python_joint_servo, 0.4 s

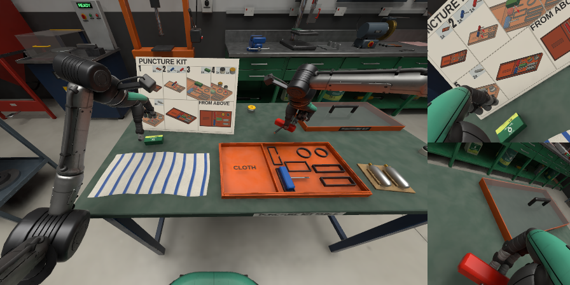R joints 123 45 -122 92 68 -78 99, 610 -294 930, 0 0 -100, 66 -75 0, 18, tips 15 28 124, 23 61 126, 6 61 125, -10 42 56, -22 41 51. L joints 46 23 -10 116 24 -110 20, 536 218 982, 0 0 -100, -100 0 0, 96, tips 15 12 123, 21 -106 124, 4 -106 125, -13 -107 122, -28 -104 102. Torso joints 212. Base. Head 0 34. Camera 160 0 1264, 72 0 -69, 0 -100 0
right.servo_j([2.149, 0.782, -2.136, 1.608, 1.195, -1.357, 1.721])
right.gripper.move(0.018)
right.move_thumb(0.015, 0.028, 0.124)
right.move_index(0.023, 0.061, 0.126)
right.move_middle(0.006, 0.061, 0.125)
right.move_ring(-0.010, 0.042, 0.056)
right.move_little(-0.022, 0.041, 0.051)
left.servo_j([0.800, 0.400, -0.177, 2.032, 0.419, -1.918, 0.346])
left.gripper.move(0.096)
left.move_thumb(0.015, 0.012, 0.123)
left.move_index(0.021, -0.106, 0.124)
left.move_middle(0.004, -0.106, 0.125)
left.move_ring(-0.013, -0.107, 0.122)
left.move_little(-0.028, -0.104, 0.102)
torso.move(0.212)
base.move(0.000, 0.000, 0.000)
head.move(0.001, 0.600)

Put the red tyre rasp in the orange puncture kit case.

right.servo_j([2.209, 0.991, -2.156, 1.809, 1.158, -1.041, 1.227])
right.gripper.move(0.003)
right.move_thumb(0.018, 0.057, 0.113)
right.move_index(0.021, 0.046, 0.120)
right.move_middle(0.005, 0.048, 0.119)
right.move_ring(-0.011, 0.042, 0.057)
right.move_little(-0.021, 0.041, 0.051)
left.servo_j([0.804, 0.400, -0.176, 2.034, 0.419, -1.922, 0.346])
torso.move(0.210)
head.move(0.001, 0.598)
